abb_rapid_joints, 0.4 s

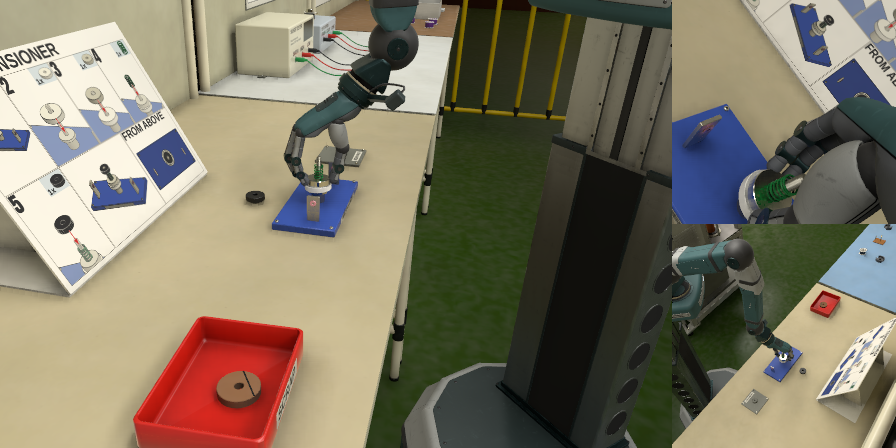R joints 24 63 121 -41 0, 470 -167 57, 0 0 -100, 91 -41 0, 31, tips 15 22 124, 24 68 125, 7 68 125. Torso joints 869. Base. Camera 897 609 424, -46 -76 -46, -87 50 3
MoveAbsJ [24.1,63.2,121.3,-41.5,0.1], vmax, fine, tool0;
g_MoveTo 30.8;
Set_thumb [15.5,22.4,124.5];
Set_index [23.7,68.1,125.1];
Set_middle [6.7,68.3,125.5];
Set_torso [868.8];
Set_base [0.0,0.0,0.0];

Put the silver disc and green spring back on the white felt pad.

MoveAbsJ [24.1,63.0,121.4,-41.4,0.1], vmax, fine, tool0;
g_MoveTo 43.6;
Set_thumb [15.4,14.2,124.2];
Set_index [24.0,76.5,124.8];
Set_middle [6.7,77.0,125.2];
Set_base [0.1,0.0,0.0];
